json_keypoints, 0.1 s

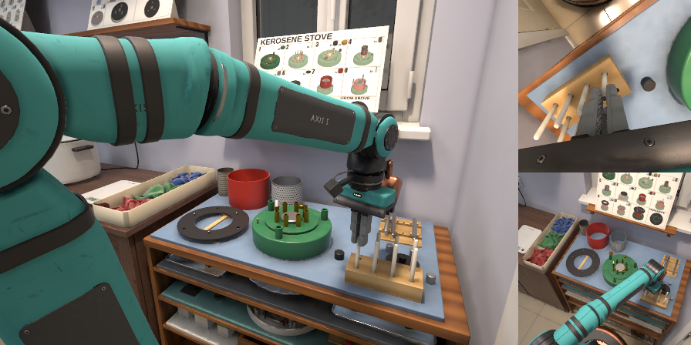R 469 -81 119, 0 0 -100, 15 99 0, 7. Camera -87 -268 449, 73 61 -31, 63 -78 -3
{"arm": {"points": [469.6, -81.3, 238.8, 467.3, -94.1, 118.8, 471.4, -67.7, 118.8]}}

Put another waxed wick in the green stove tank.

{"arm": {"points": [469.5, -81.3, 245.8, 467.8, -90.8, 125.7, 470.9, -71.0, 125.8]}}
